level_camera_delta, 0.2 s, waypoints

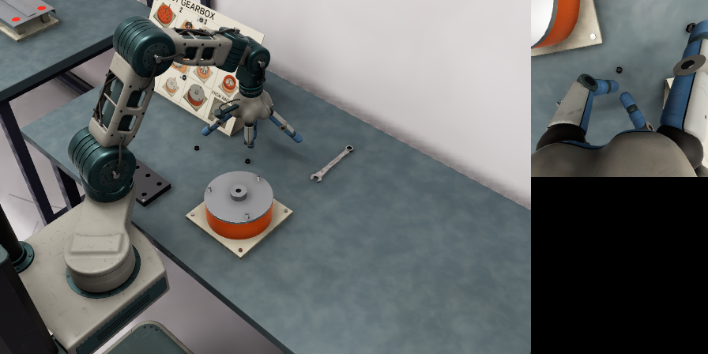R -33 1030 1131, 0 100 0, 11 0 99, 10, tips 0 -15 156, 122 0 140, 0 14 155, -123 0 139. Base. Camera 1966, 0 72 69, 100 0 0

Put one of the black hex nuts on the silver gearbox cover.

R500510499500500500507t500497502i502500498m500504502r499500498 B500500500
